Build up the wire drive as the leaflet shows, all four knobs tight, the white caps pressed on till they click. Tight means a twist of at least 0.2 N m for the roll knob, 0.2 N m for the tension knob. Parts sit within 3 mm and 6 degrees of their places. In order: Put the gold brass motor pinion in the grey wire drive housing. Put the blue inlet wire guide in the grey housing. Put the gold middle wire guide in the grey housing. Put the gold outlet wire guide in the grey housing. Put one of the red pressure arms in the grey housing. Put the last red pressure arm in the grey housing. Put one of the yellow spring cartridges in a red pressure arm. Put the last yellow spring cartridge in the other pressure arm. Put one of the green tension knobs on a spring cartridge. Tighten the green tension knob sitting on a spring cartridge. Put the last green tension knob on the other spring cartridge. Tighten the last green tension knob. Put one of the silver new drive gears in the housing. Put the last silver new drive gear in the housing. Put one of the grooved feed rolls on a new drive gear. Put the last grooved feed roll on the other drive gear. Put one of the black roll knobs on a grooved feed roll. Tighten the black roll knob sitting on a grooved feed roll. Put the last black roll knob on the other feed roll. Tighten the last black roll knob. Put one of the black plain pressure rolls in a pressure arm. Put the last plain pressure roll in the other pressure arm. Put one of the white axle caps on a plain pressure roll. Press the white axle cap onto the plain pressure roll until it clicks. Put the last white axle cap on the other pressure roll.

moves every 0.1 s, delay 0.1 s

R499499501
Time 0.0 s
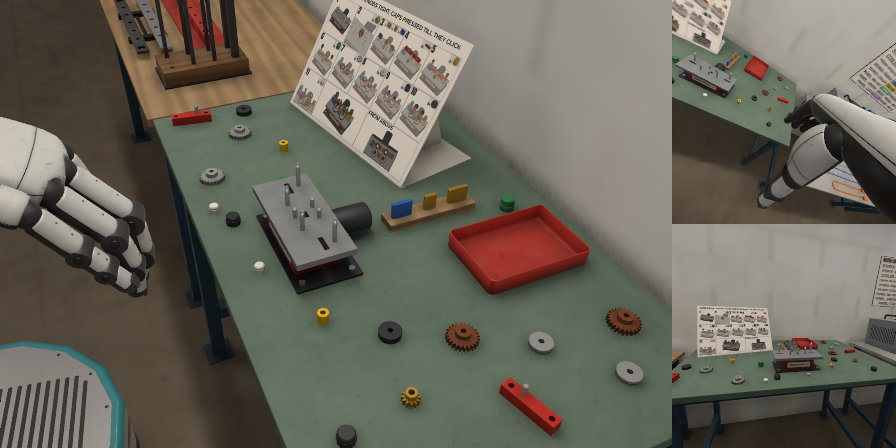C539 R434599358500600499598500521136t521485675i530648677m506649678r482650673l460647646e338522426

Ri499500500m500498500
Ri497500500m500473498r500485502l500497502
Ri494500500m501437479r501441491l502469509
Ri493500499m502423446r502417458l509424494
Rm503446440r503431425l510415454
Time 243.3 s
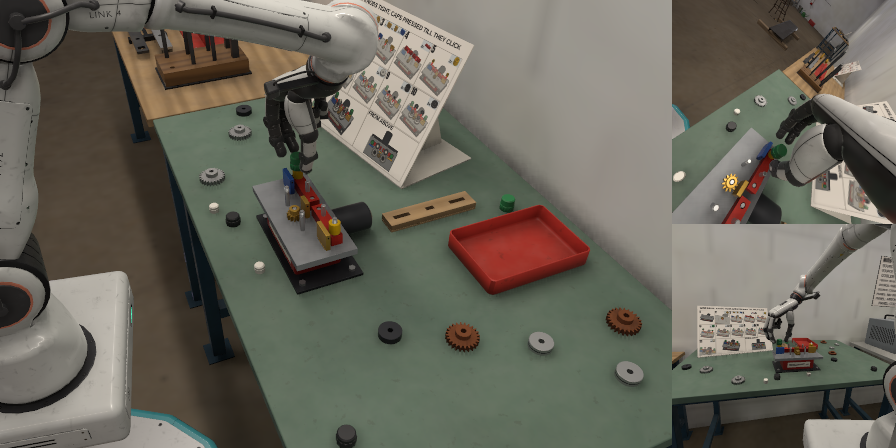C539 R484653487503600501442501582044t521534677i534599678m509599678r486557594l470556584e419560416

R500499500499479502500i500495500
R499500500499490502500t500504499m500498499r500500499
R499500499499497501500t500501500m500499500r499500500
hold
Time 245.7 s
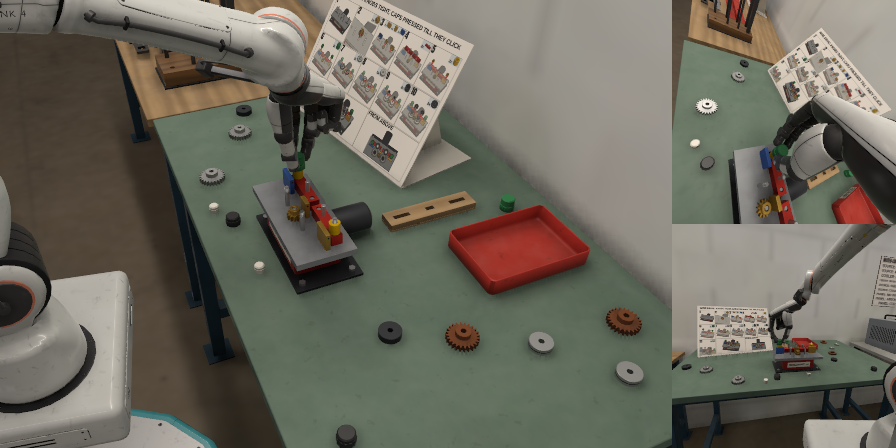C539 R484653488500600499535501594016t519546676i534580677m509586679r486558584l470558576e397555404

R502498497500523498500
R502498497500521498500
R502498497499519499500t505509498i499496499r500502498l500501499
R502498497499518499500
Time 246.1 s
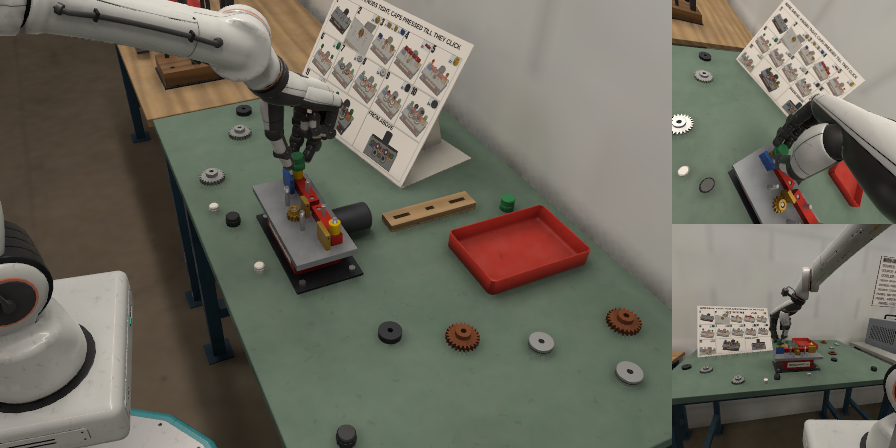C539 R484653488500600500563500577014t520547676i534579678m509587680r486559581l469559573e390554400

R502499496499517499500
R501499496500517499500m499485494r499502499
R501498497499517499500
R501498496499519499500i498498499m499487495
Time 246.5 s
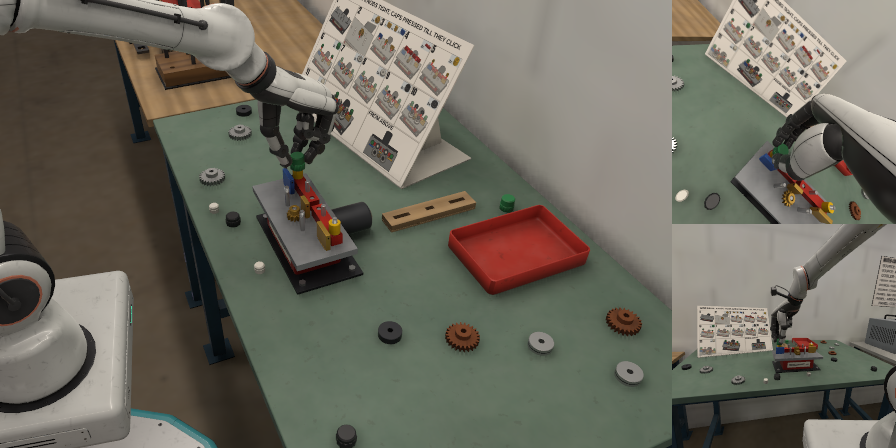C539 R484653488500600500581500559014t521548676i534578678m509587680r486561579l469560572e388554399

R502499496499521499500
R501499495499523499500m499486494
R502499494498527500500t501507498i499499499
R501500495498532500500
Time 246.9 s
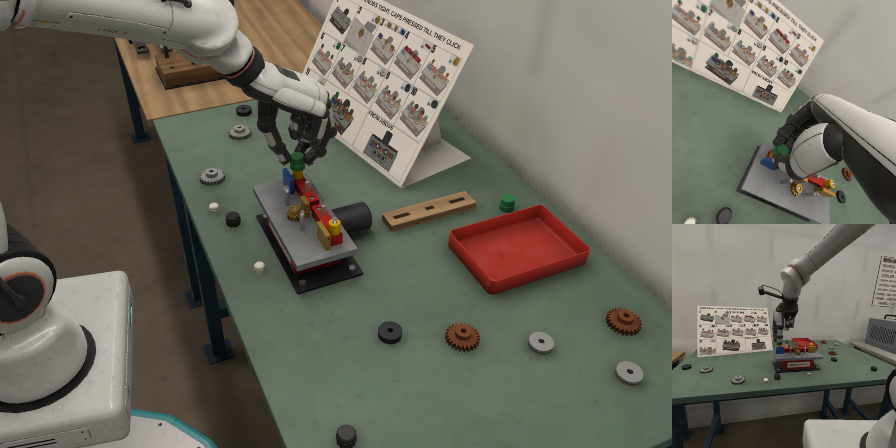C539 R485653488500600500595500530014t522548676i534580678m509588680r485561579l469560572e389554399

R501500495498537500500m499484493
R501500495498541500500t503508498m499486494
R500500495499543500500i499496499m498484493
R499500497498542500500i498494498m499487494
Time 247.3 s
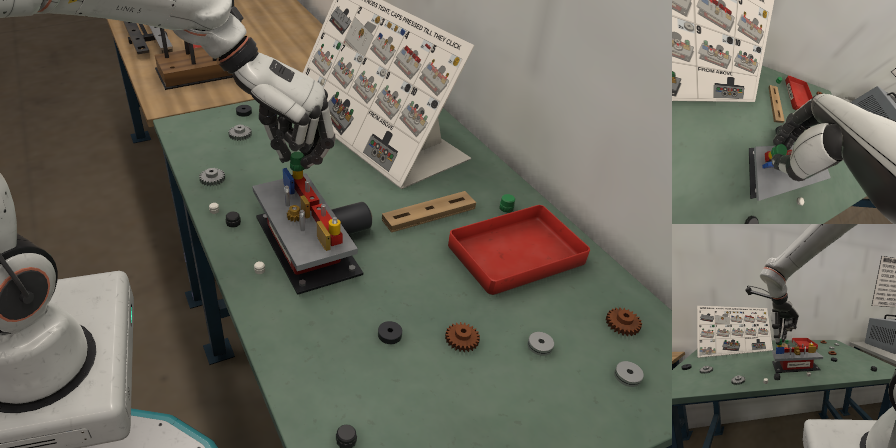C539 R486653487500600500597500475016t521546677i534582678m509584678r485561579l469560572e395555407

R499500498498542501500t504511497i498494498m499490495
R499500499499542501500i498493498m500494497
R499500499499541501500
R499500500499542501500t509512497i498492497
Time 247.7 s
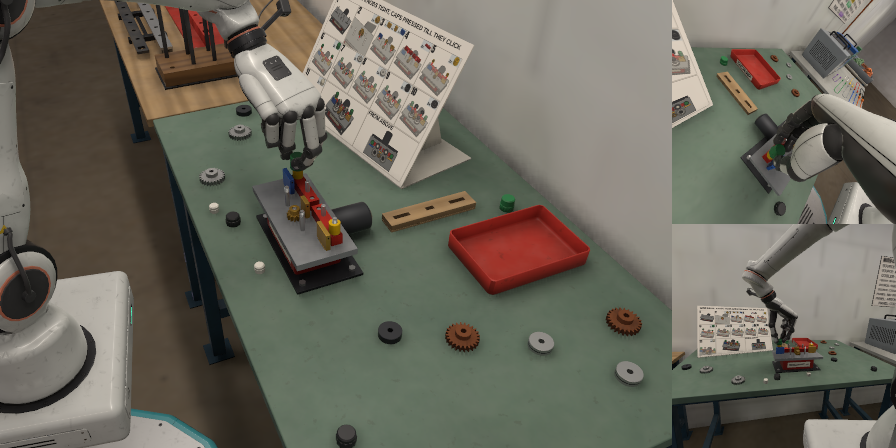C539 R485653486500600501563500423014t517545676i535583679m508580676r485561579l469560572e404558422

R500500500499541502500
R500500500499541502500
R501500500500542501500t512511498i498493498
R500500499500542501500
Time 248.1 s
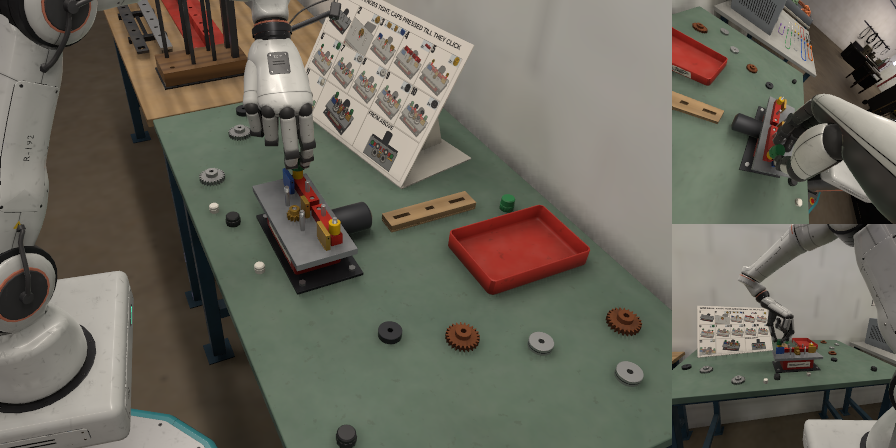C539 R484653486500600500507500400014t516546676i535582678m509580676r485561579l469560572e415565436

R501500499500542501500i497491497
R500500499500542501500
R500500499501541501500
R500500499501541501500
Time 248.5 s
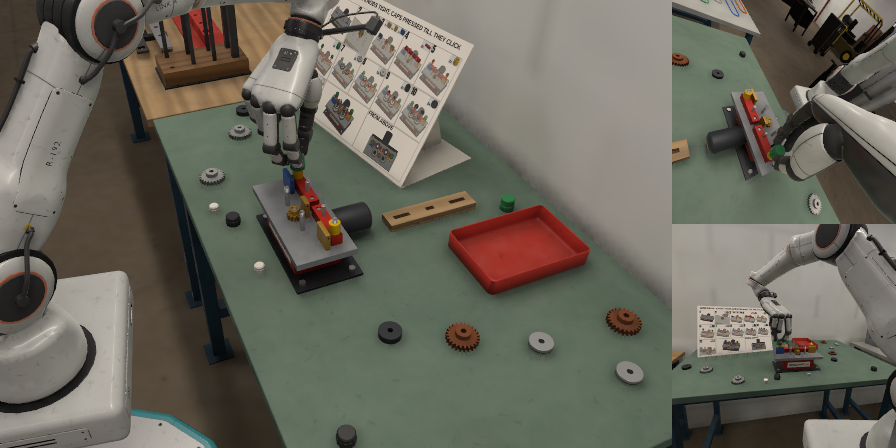C539 R484653486500600500447500415015t520544677i534582678m509580677r485561579l469560572e427573442

R500500499501541501500t508513496i499493498
R499500499501540501500
R499500500502536501500
R499499500502531500500t503513497i499497499m499491497
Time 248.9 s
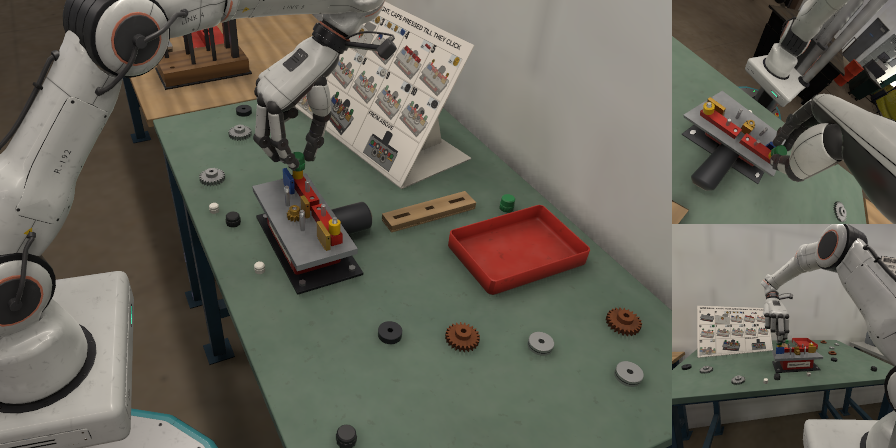C539 R484653486500600500408500461015t525545676i534578677m509583677r485561579l469560572e434576440

R499499500502524500500
R499499501502517500500
R499499501502509500500
Rt500511497m500489495
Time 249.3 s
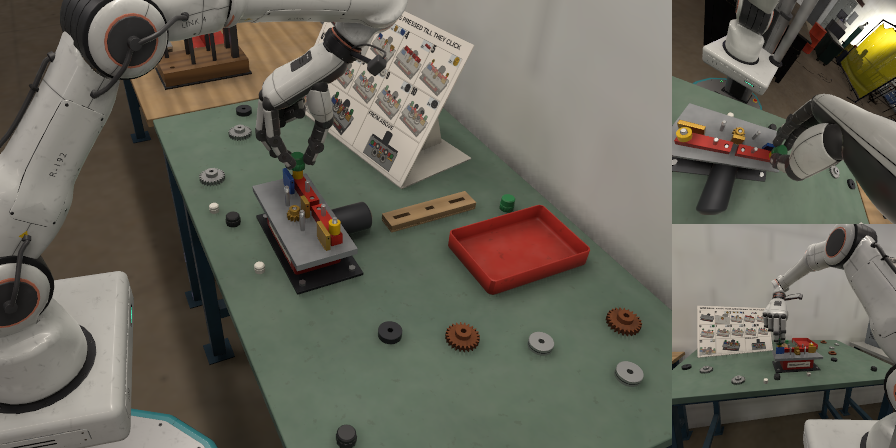C539 R484653486500600500400500492014t525546677i534579677m508584678r485561579l469560572e435574435

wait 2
Rt500507498i499498499m500493497
Rt500502500i500499500m500498500
Rt500499500i500501500m500501500
Rt500499500i500501500m499501500
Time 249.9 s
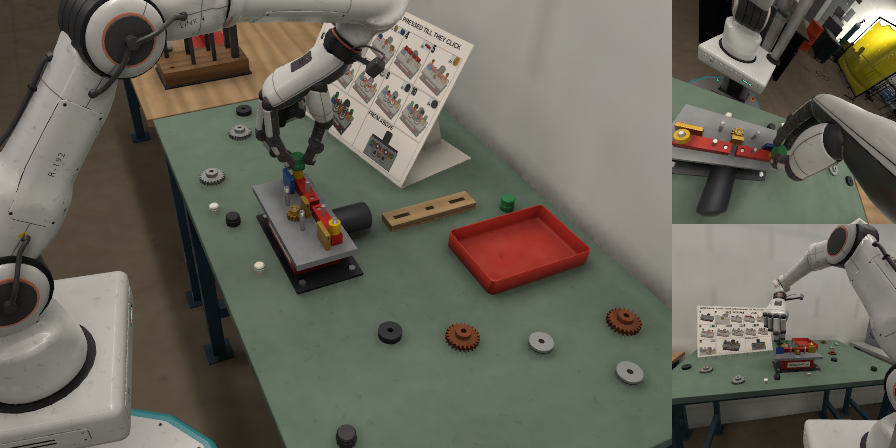C539 R484653486500600501400500493016t525545677i534579678m509584678r485561579l469560572e435574434

Rt500498500i500502500m499502500
Rt499498500i500502500m500503500
Rt499494500i500510500m500508500r500499502l500499502
Rt498491500i499515500m500510500r501495505l501497507
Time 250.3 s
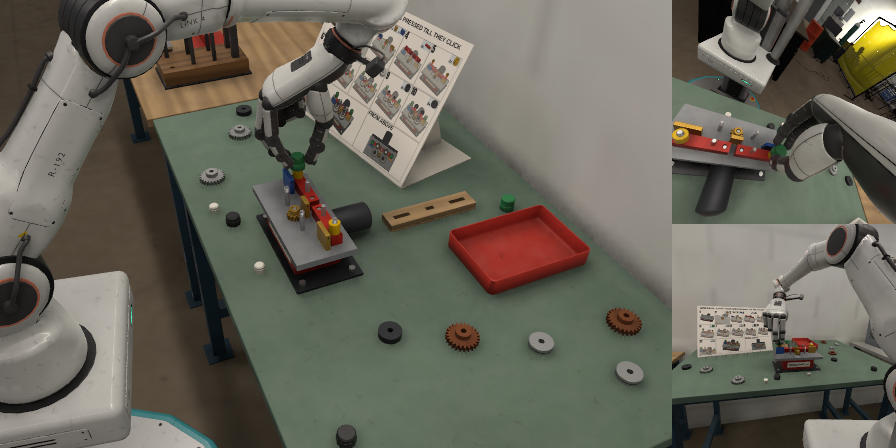C539 R484653487500600501400500493021t525542677i535582678m508587679r485561579l469560572e435574434

Rt497494500i499514500r500499507l501498505
Rt498499499i499506500m501503499r500499505l501498507
Rt498502500r500502506l501498505
Ri500499500l501498504
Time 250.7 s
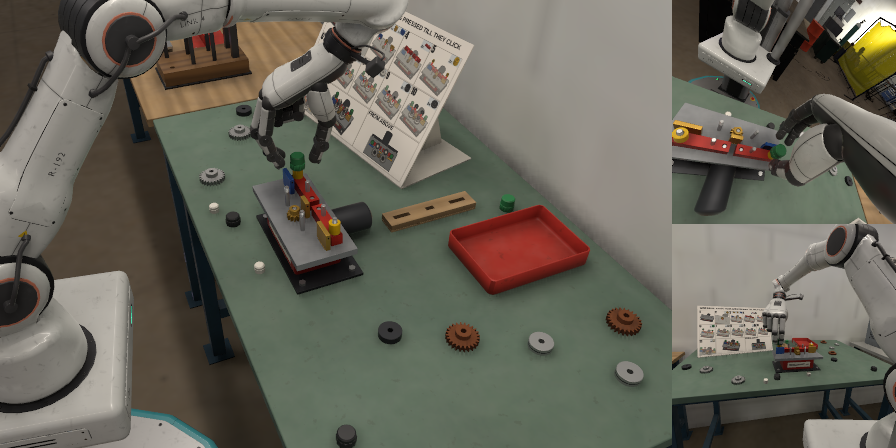C539 R484653487500600501400500493040t522535677i534597678m508596678r486559586l469557579e435574434

Rr500500503l500500502
Rr500499502l500500502
R499498498500498500500r500499502
R499498498500491500500r500499502l501500501
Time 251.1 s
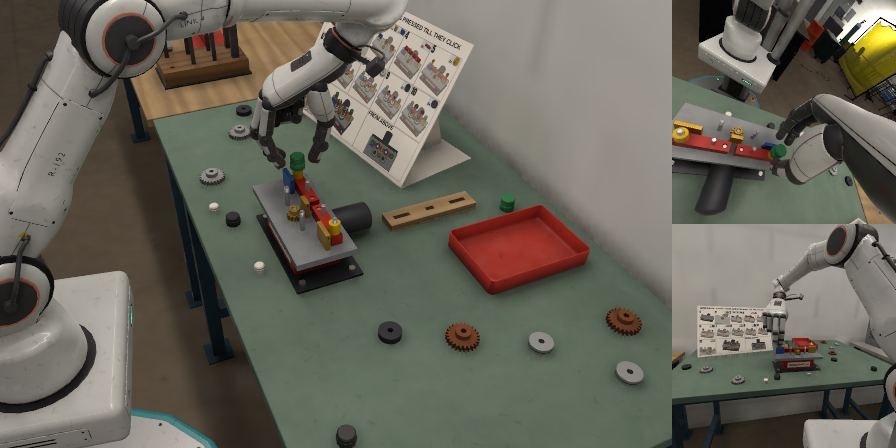C539 R484653487500600501400500492038t521537677i534596678m509596678r486559591l469556584e435574434

R499499499500482500500r500499502
R499500499500474500500
R499500499499468500500r500499501
R499500499499462499500
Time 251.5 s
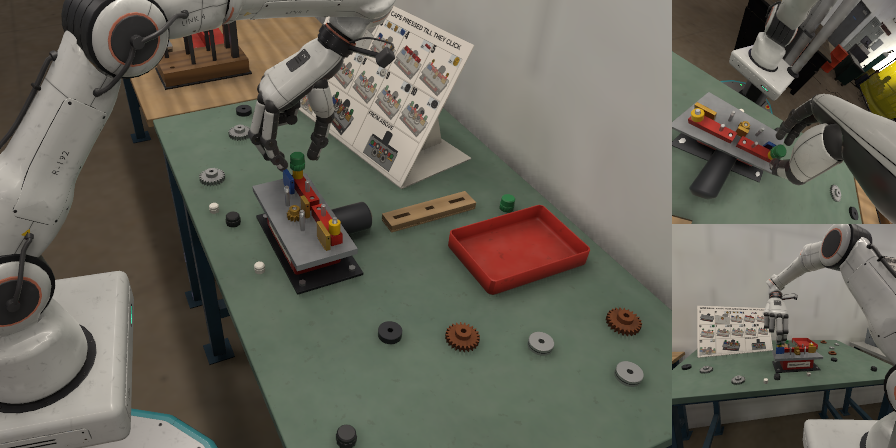C539 R484653486499600503407500462038t521537677i534596678m509596678r486558593l470556584e435575437

R498500499499459499500
R498499499499457500500
R499499499498458500500
R499500499498462499500
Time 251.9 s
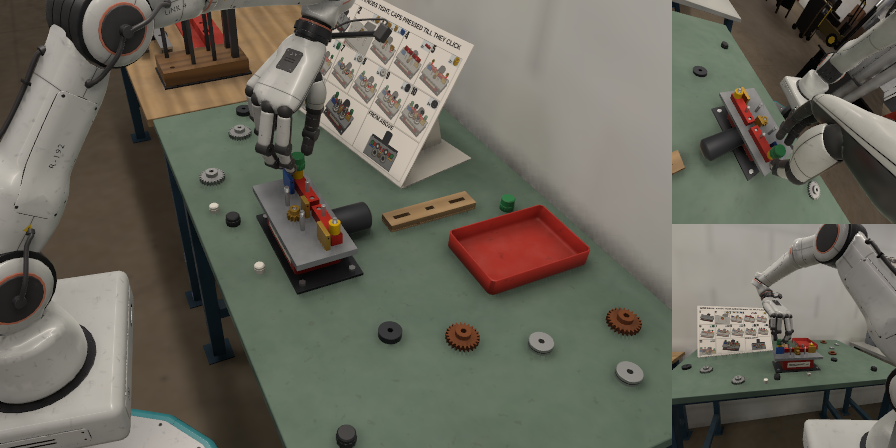C539 R484653486498600502447501415038t521537677i534596678m509596678r486557594l470556584e429574442

R499499499499467499500
R499499499499473499500
R499499499499481499500
R499499499500491499500
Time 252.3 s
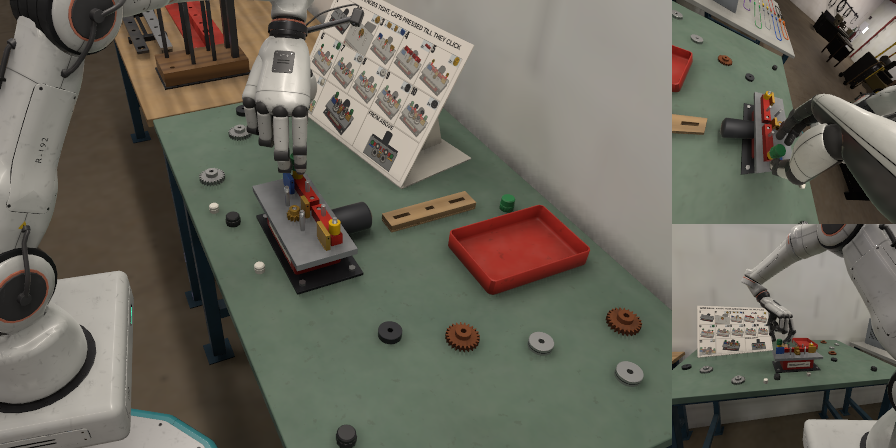C539 R484653486498600500490500400038t521537677i534596678m509596678r486557594l470556584e421569440

hold
R500499499500500500500
hold
hold
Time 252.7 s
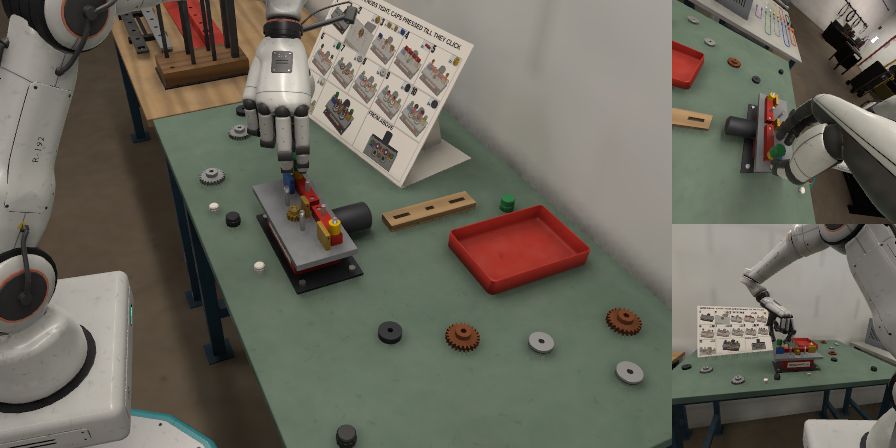C539 R485653486499600500495500400038t521537677i534596678m509596678r486557594l470556584e419568439

R499499499t500505499i500497500m500497500
Rt500506499i500496500m500496500
Rt500505500i500496500m500496500
Rt500503500i500496500m500496500
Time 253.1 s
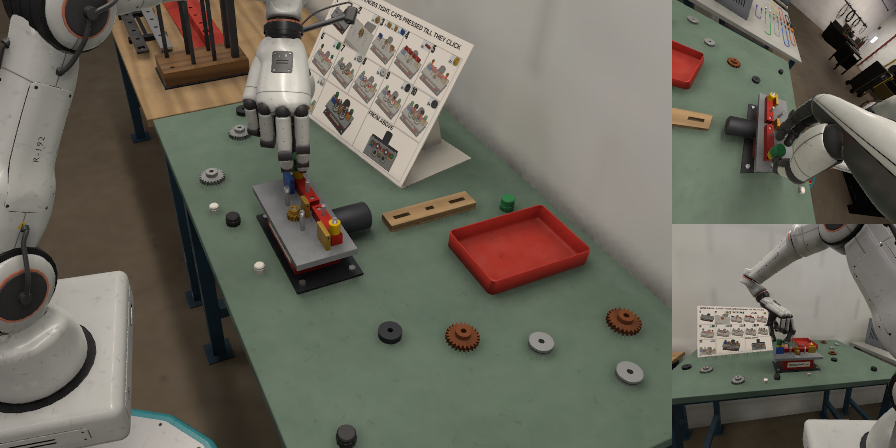C539 R485653486499600500495500400030t521542676i534593678m509593678r486557594l470556584e420568439

Rt500503500i500496500m500496500
Rt500504500i500495500m500496500
Rt500499500i500495500m500495500
Ri500495500m500495500
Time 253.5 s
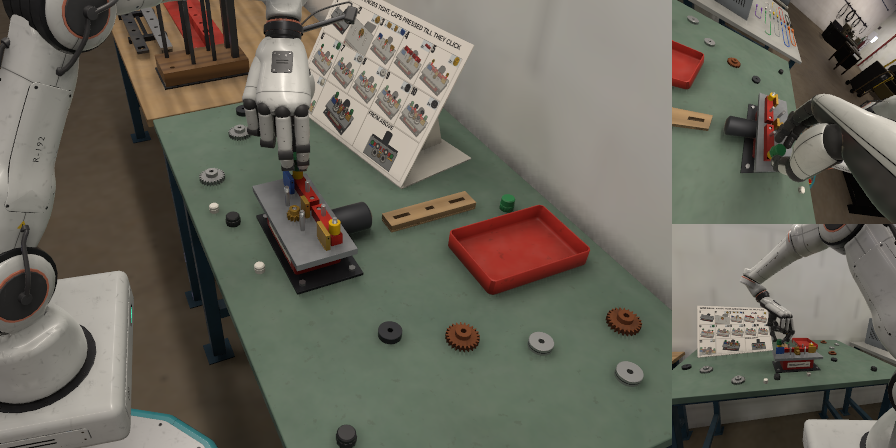C539 R485653486499600500495500400023t521544677i534588678m509588678r486557594l470556584e420568439

Ri500495500m500495500
Ri500495500m500495500
R499499499500501500500i499500500m500495500
R499499499500505500500t501508498i499496498m499497498r500500499l500500499
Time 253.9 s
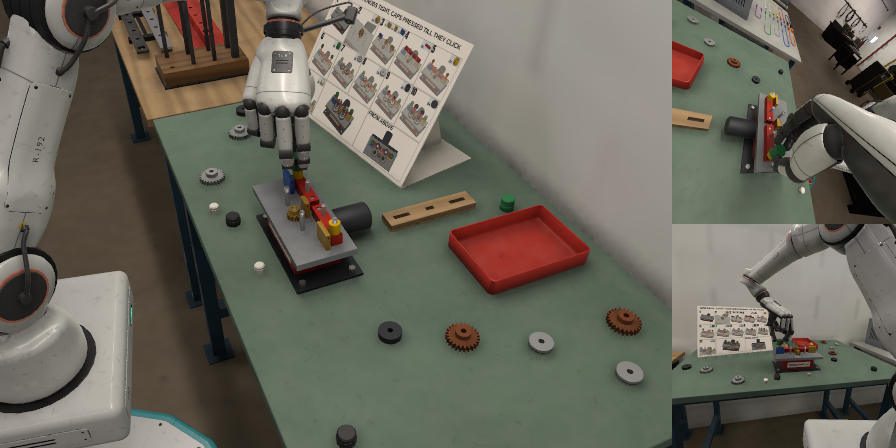C539 R485653486499600500495500400020t521542677i534583679m509582678r486557594l470556584e420568439

R499499499500508500500t502520495i498491497m499493496r500500496l500500497
R500499499500512500500t503529491i498486495m499488493l501500496
R500499499500515500500t503528491r500500496l501501496
R499499498500517500500t504529490i497485494m499487494r500500496l501501496
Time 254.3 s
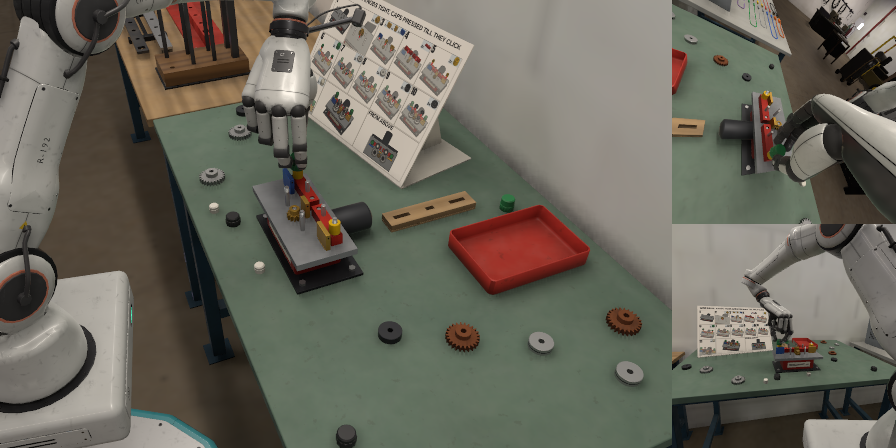C539 R484653486499600500480500402015t520545676i534582678m509581677r486557590l470556581e422570441

R499499498501519500500i497485495r500500496
R499499498501520500500t507528490i497486495r500501496l500501497
R498499499500520500500r500501496l500501497
R498499499500519501500t511529490m500486494r500501496l500501497
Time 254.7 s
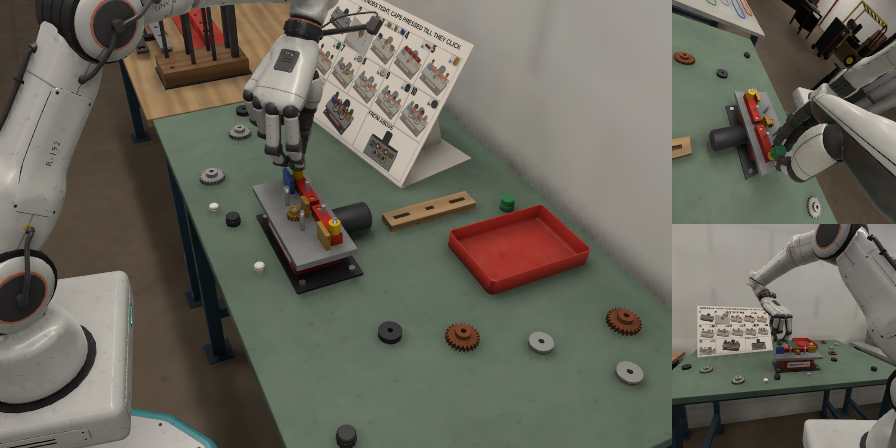C539 R484653486500600500454500411014t515546676i534580677m508581677r486557585l470557577e426573442

R499498499501520501500
R498499499501520500500t514528491r499501497l500501497
R499499499501519500500
R499499499501518500500
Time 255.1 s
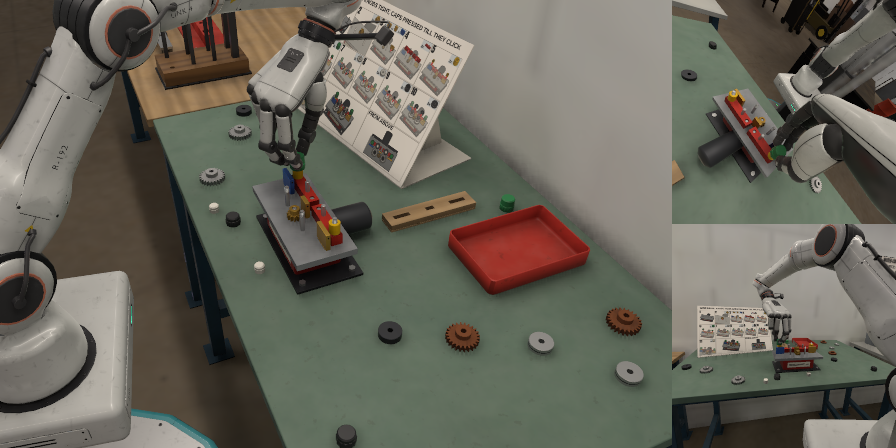C539 R484653486500600500430500428013t514546675i534579677m510582678r486558581l469558573e431575442

R499499499501516500500t517528490m498485493r500502499l500501499
R499499499501513500500
R499499499501509500500t519529490r500502499
R499499499501505500500
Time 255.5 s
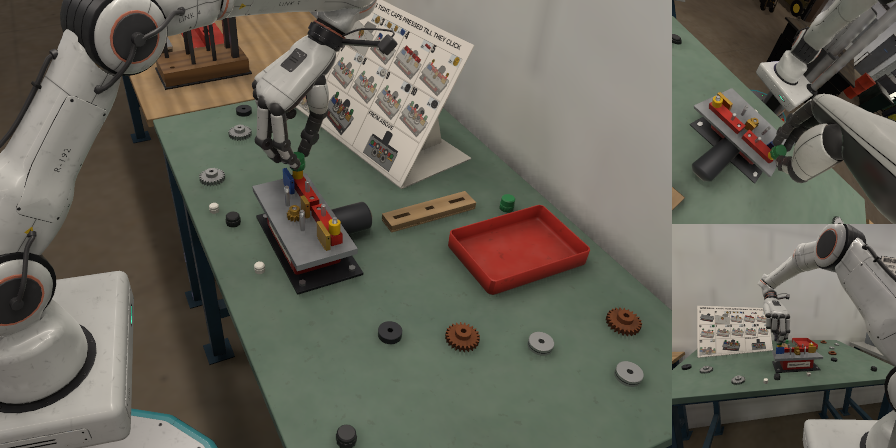C539 R484653486500600501417500444012t513547675i534579677m508581677r486560580l469560572e433576441

Rt521528490i496487495
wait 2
Rt514519495i497491497m500490496
Rt504504499i499498499m500498499
Rt500499500i500501500m500501500
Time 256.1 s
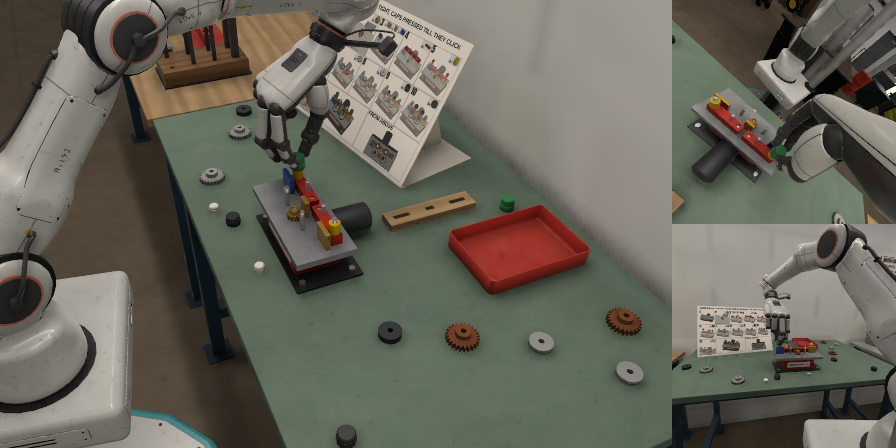C539 R484653486500600501416500446012t513547675i535579677m509581678r486561579l469560572e434576440

Rt500499500i500502500m500501500
R500499499500501500500t501499500i500502500m500502500
R500499499t501498500i500502500m500503500
Rt504494500i500509500m500509500r500499502l500499502
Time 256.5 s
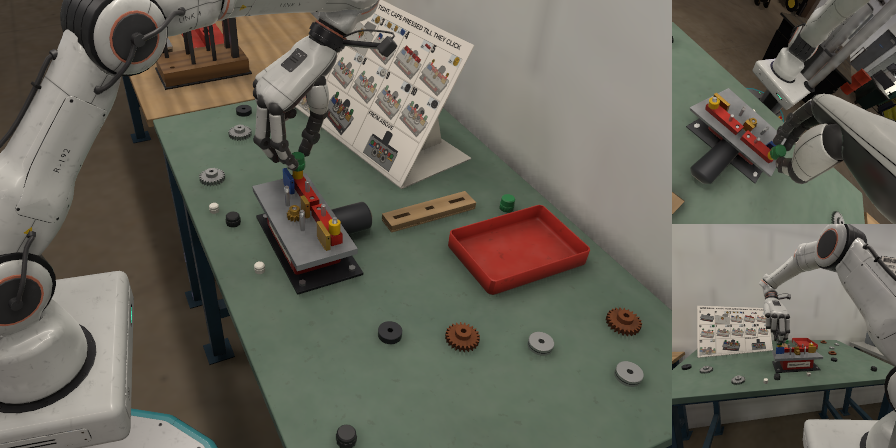C539 R484653486499600501416500446017t512544675i535582678m509583678r486561579l469560572e434576440

Rt507488501i501514500m500514500r500495505l501496504
Rt507491501i499514500r500498509l500498506
Rt505496501i499508500r500499505l502497506
Rr500500503l501499508
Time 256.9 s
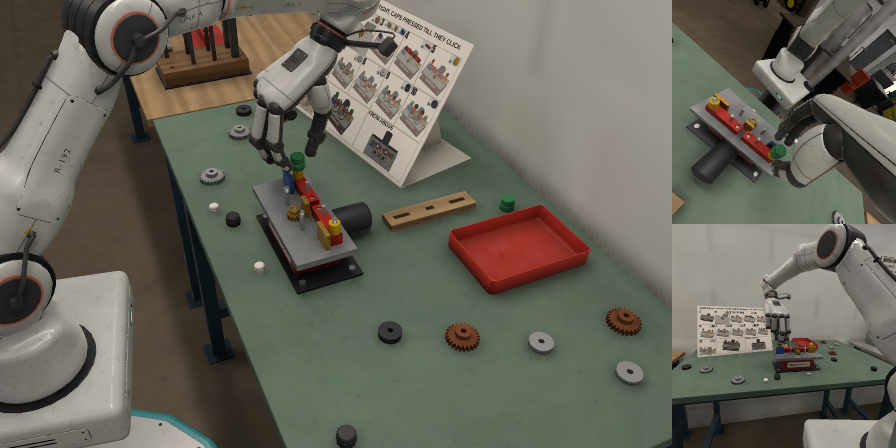C539 R484653487499600501415500447040t518534676i535596678m509597678r486557585l469556576e434576440

Rr500500503
Rt501501500r500500503
Rr500500503
Rr500500503
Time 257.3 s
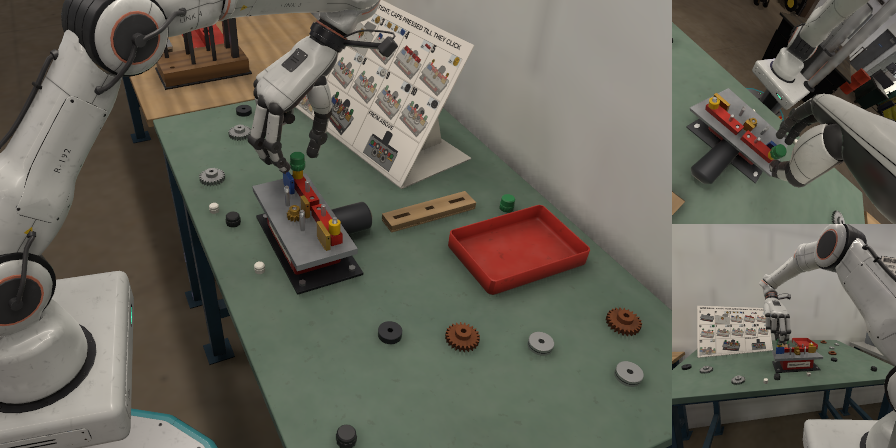C539 R484653486499600501415500447043t521534676i534598678m509598678r486557590l470555584e434576440

Rr500500503l501500501
hold
hold
R499498499500497500500
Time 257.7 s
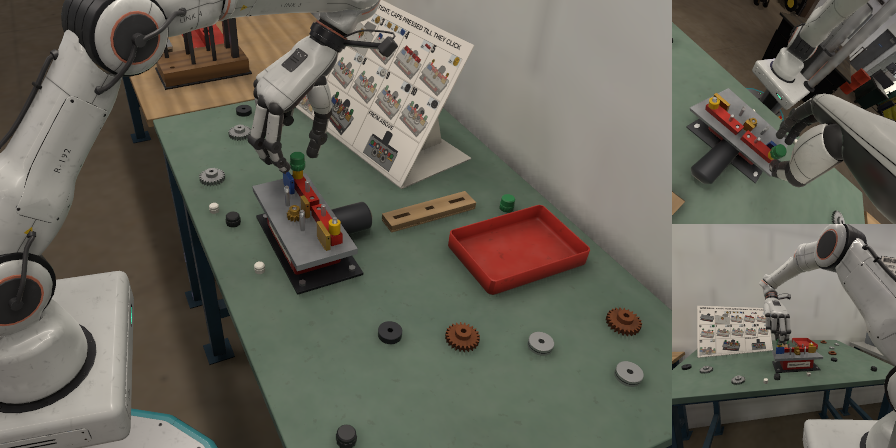C539 R484653487499600501415500447042t521535676i534598678m509598678r486557593l470555585e434576440

R499498499500494500500
R499498499500490500500
R500498498500486500500
R499497499500483500500
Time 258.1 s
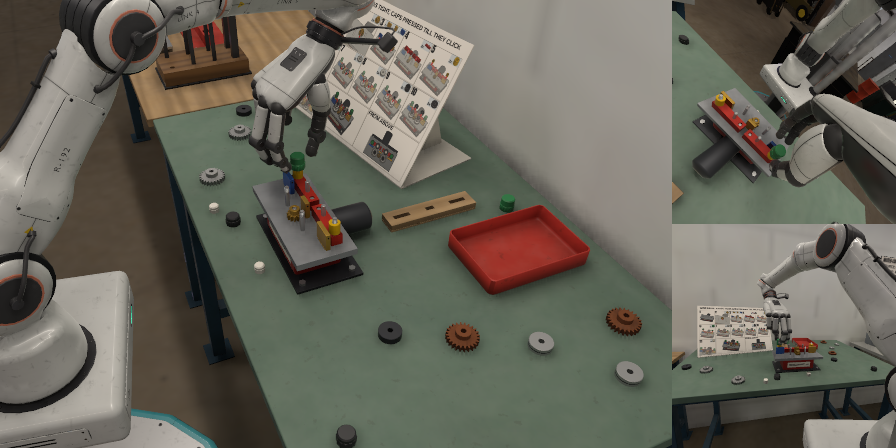C539 R484652486499600501422500437042t521535676i534598678m509598678r486557593l470555585e433576441

R499497499500482500500
R499497499500481499500
R499497499500481499500
R498496499499481500500
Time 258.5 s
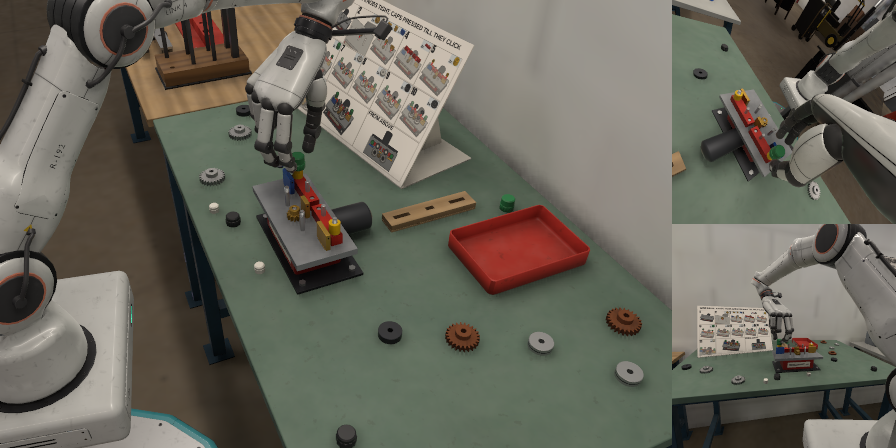C539 R484652486499600502443501418042t521535676i534598678m509598678r486557593l470555585e430575442

R499495499499481500500
R499493499500482500500
R499492499500482499500
R499491499500481499500
